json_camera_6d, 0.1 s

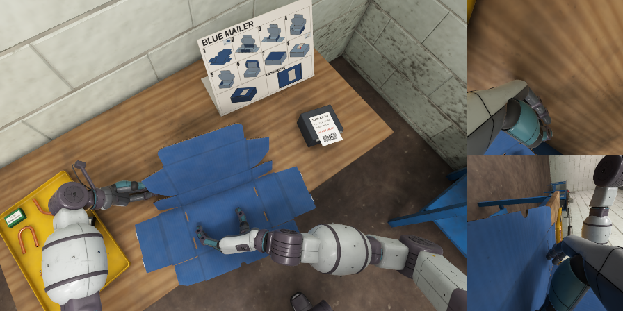R -41 222 939, -42 -44 79, -87 45 -20, 119, tips 20 -9 151, 30 131 152, 6 130 155. L -267 102 939, 95 -20 25, 17 -37 -91, 4, tips 22 -46 153, 30 -70 154, 6 -70 154. Base. Camera 978, 0 -33 -94
{"right": {"position": [-0.041, 0.222, 0.939], "rotation": [0.268, 0.774, 0.574, -0.868, 0.452, -0.204], "gripper": 0.119, "thumb": [0.020, -0.009, 0.151], "index": [0.030, 0.131, 0.152], "middle": [0.006, 0.130, 0.155]}, "left": {"position": [-0.267, 0.102, 0.939], "rotation": [-0.280, -0.905, 0.320, 0.165, -0.374, -0.913], "gripper": 0.004, "thumb": [0.022, -0.046, 0.153], "index": [0.030, -0.070, 0.154], "middle": [0.006, -0.070, 0.154]}, "base": [0.000, 0.000, 0.000]}

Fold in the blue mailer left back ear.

{"right": {"position": [-0.041, 0.222, 0.944], "rotation": [0.266, 0.778, 0.569, -0.866, 0.452, -0.213], "gripper": 0.114, "thumb": [0.026, -0.009, 0.152], "index": [0.030, 0.119, 0.156], "middle": [0.006, 0.130, 0.155]}, "left": {"position": [-0.267, 0.102, 0.940], "rotation": [-0.280, -0.905, 0.321, 0.165, -0.375, -0.912], "gripper": 0.004, "thumb": [0.022, -0.046, 0.153], "index": [0.030, -0.071, 0.155], "middle": [0.006, -0.070, 0.154]}, "base": [0.000, 0.000, 0.000]}
